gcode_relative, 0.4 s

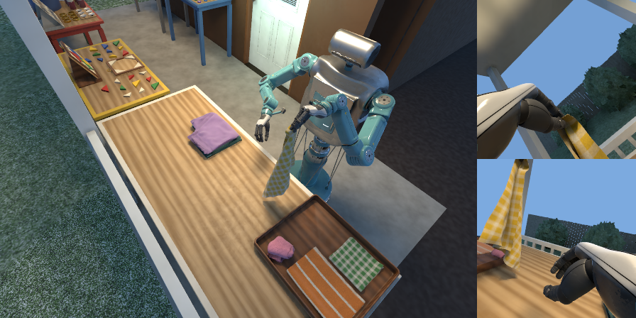R 508 -83 987, 30 58 -76, 91 5 40, 26, tips 15 26 124, 21 67 126, 4 67 125. L 602 153 1305, 78 0 -62, -62 0 -78, 0, tips 14 -41 125, 20 -51 126, 4 -49 125. Base. Camera 1225 578 1970, -41 -49 -77, -80 60 4

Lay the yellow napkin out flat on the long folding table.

T1 G91 G1 X20.0 Y28.9 Z-0.2 A15.7 B6.1 C3.0 S25.4
T2 G91 G1 X0.0 Y0.0 Z0.0 A0.0 B0.0 C0.0 S0.3
